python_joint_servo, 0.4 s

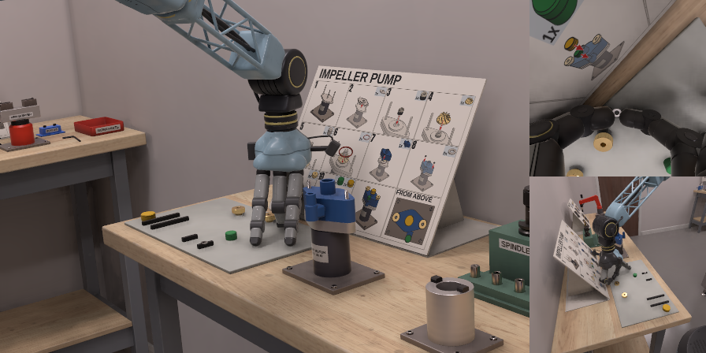R joints 56 82 59 98 95 -59 -20, 708 -183 859, 0 0 -100, -53 -85 0, 5, tips 0 -16 157, 30 121 160, 0 12 160, -30 120 161. Torso joints 682. Base. Camera 226 -1651 1334, 28 93 -24, 95 -31 -8
arm.servo_j([0.977, 1.427, 1.036, 1.702, 1.658, -1.028, -0.348])
arm.gripper.move(0.005)
arm.move_thumb(0.000, -0.016, 0.157)
arm.move_index(0.030, 0.121, 0.160)
arm.move_middle(0.000, 0.012, 0.160)
arm.move_ring(-0.030, 0.120, 0.161)
torso.move(0.682)
base.move(0.000, 0.000, 0.000)

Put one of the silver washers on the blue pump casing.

arm.servo_j([0.978, 1.421, 1.041, 1.706, 1.663, -1.031, -0.348])
arm.gripper.move(0.000)
arm.move_thumb(0.000, -0.011, 0.155)
arm.move_index(0.030, 0.110, 0.169)
arm.move_middle(0.000, 0.005, 0.156)
arm.move_ring(-0.030, 0.109, 0.169)
